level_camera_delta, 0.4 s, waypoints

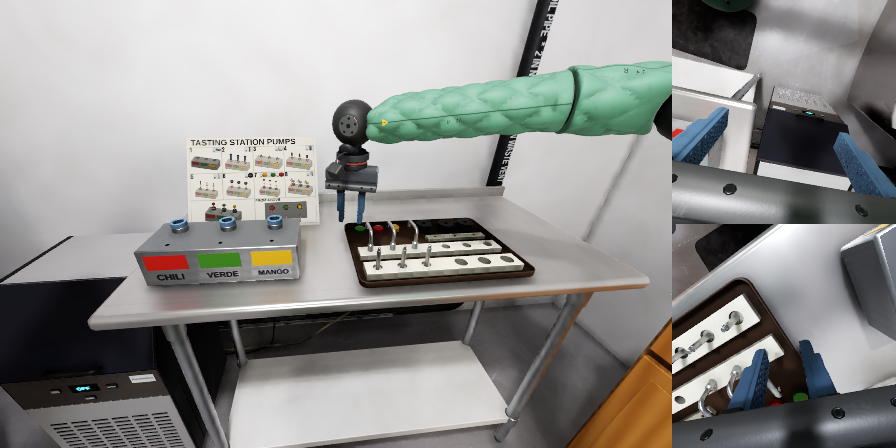R 35 272 560, 0 100 0, -98 0 21, 32. L -553 142 278, 0 100 0, -99 0 -10, 110. Base. Head -6 27. Camera 1343, 0 46 89, 100 0 0

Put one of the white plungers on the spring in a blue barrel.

R658528477500500499500 L500500500500500500500 B500500500 E501500
